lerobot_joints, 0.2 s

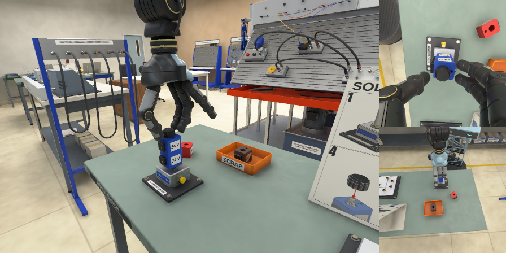R joints 37 38 50 105 -36 54 8, 702 -8 964, 0 0 -100, 94 35 0, 48, tips 0 -37 175, 30 34 178, 0 34 178, -30 125 157. Torso joints 471. Camera 574 -483 1135, 34 88 -33, 93 -37 -4
{"j1.pos": 37.1, "j2.pos": 38.4, "j3.pos": 49.6, "j4.pos": 105.0, "j5.pos": -36.2, "j6.pos": 53.6, "j7.pos": 8.2, "grip.pos": 32, "thumb_x.pos": 0.0, "thumb_y.pos": -36.9, "thumb_z.pos": 175.5, "index_x.pos": 30.3, "index_y.pos": 34.4, "index_z.pos": 177.6, "middle_x.pos": 0.0, "middle_y.pos": 34.4, "middle_z.pos": 177.8, "ring_x.pos": -30.3, "ring_y.pos": 124.7, "ring_z.pos": 156.7, "t1.pos": 471.4}

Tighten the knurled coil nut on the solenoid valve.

{"j1.pos": 39.5, "j2.pos": 41.3, "j3.pos": 54.3, "j4.pos": 104.1, "j5.pos": -40.1, "j6.pos": 56.4, "j7.pos": -12.2, "grip.pos": 31, "thumb_x.pos": 0.0, "thumb_y.pos": -37.5, "thumb_z.pos": 175.6, "index_x.pos": 30.3, "index_y.pos": 34.3, "index_z.pos": 177.7, "middle_x.pos": 0.0, "middle_y.pos": 34.2, "middle_z.pos": 177.8, "ring_x.pos": -30.3, "ring_y.pos": 124.8, "ring_z.pos": 156.5, "t1.pos": 471.5}
